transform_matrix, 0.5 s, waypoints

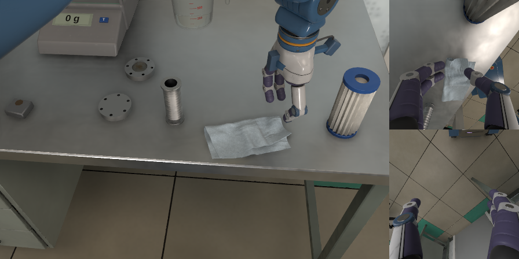R 658 -225 92, 0 0 -100, 0 100 0, 126, tips 0 -75 146, 12 74 147, -12 74 147. L 662 245 64, 1 2 -100, -39 -92 -2, 37, tips 0 28 144, 12 -25 146, -12 -27 146. Camera 252 -32 565, 38 52 -77, 78 -63 -4
right matrix: -1.000 0.000 -0.003 0.658 0.000 1.000 0.000 -0.225 0.003 0.000 -1.000 0.092; gripper: 0.126; thumb: 0.000 -0.075 0.146; index: 0.012 0.074 0.147; middle: -0.012 0.074 0.147
left matrix: 0.921 -0.388 0.014 0.662 -0.388 -0.921 0.017 0.245 0.006 -0.021 -1.000 0.064; gripper: 0.037; thumb: 0.000 0.028 0.144; index: 0.012 -0.025 0.146; middle: -0.012 -0.027 0.146

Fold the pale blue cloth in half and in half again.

right matrix: -1.000 0.000 -0.002 0.659 0.000 1.000 0.000 -0.225 0.002 0.000 -1.000 0.092
left matrix: 0.903 -0.429 0.002 0.662 -0.429 -0.903 0.011 0.253 -0.003 -0.011 -1.000 0.056; gripper: 0.029; thumb: 0.000 0.023 0.145; index: 0.012 -0.021 0.146; middle: -0.012 -0.022 0.146
